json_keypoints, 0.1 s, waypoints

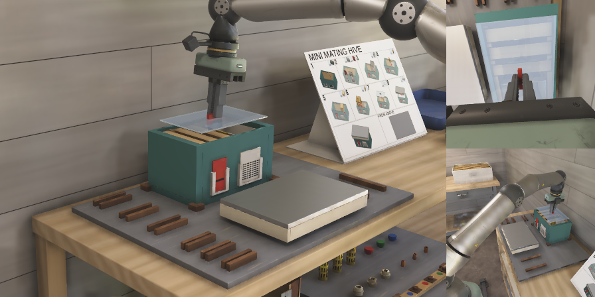R 633 -390 183, 11 6 -99, 48 -88 -1, 7. Base. Camera 1040 998 554, -28 -91 -30, -96 29 3
{"arm": {"points": [620.4, -397.9, 302.0, 626.5, -378.3, 183.0, 639.5, -402.1, 182.8]}, "base": [0.0, 0.0, 0.000]}

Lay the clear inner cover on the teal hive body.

{"arm": {"points": [623.7, -398.7, 300.0, 632.0, -382.4, 180.9, 641.8, -400.3, 180.9]}, "base": [-0.3, -0.2, 0.000]}
